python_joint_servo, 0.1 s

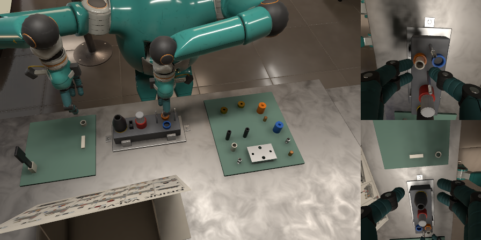R joints 118 87 -56 105 113 -112 -127, 446 -292 206, 0 1 -100, -100 1 0, 48, tips 0 -33 146, 12 32 146, -12 32 147. L joints 139 40 -87 97 -64 82 84, 435 -40 112, -1 -3 -100, 100 0 -1, 23, tips 0 20 145, 12 -20 146, -12 -20 146. Torso joints 379. Base. Camera 979 -81 821, -56 9 -82, 16 99 1
right.servo_j([2.058, 1.520, -0.985, 1.840, 1.979, -1.951, -2.213])
right.gripper.move(0.048)
right.move_thumb(0.000, -0.033, 0.146)
right.move_index(0.012, 0.032, 0.146)
right.move_middle(-0.012, 0.032, 0.147)
left.servo_j([2.433, 0.704, -1.525, 1.691, -1.120, 1.433, 1.458])
left.gripper.move(0.023)
left.move_thumb(0.000, 0.020, 0.145)
left.move_index(0.012, -0.020, 0.146)
left.move_middle(-0.012, -0.020, 0.146)
torso.move(0.379)
base.move(0.000, 0.000, 0.000)

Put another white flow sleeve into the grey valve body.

right.servo_j([2.051, 1.519, -0.988, 1.843, 1.976, -1.944, -2.213])
right.move_index(0.012, 0.031, 0.146)
left.servo_j([2.456, 0.735, -1.509, 1.667, -1.086, 1.469, 1.393])
left.move_thumb(0.000, 0.021, 0.145)
torso.move(0.381)
